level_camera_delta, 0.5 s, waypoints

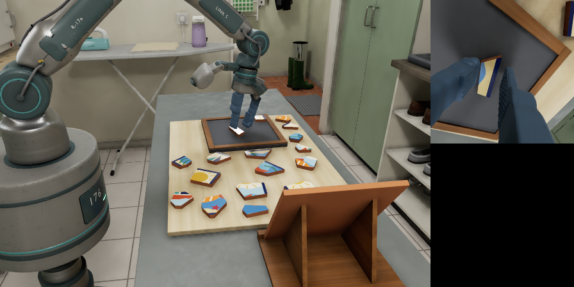R 53 433 1023, -20 98 -9, -89 -22 -40, 30. Base. Camera 1355, -1 44 90, 100 2 0

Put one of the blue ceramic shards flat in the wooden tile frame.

R501522500 B500500500
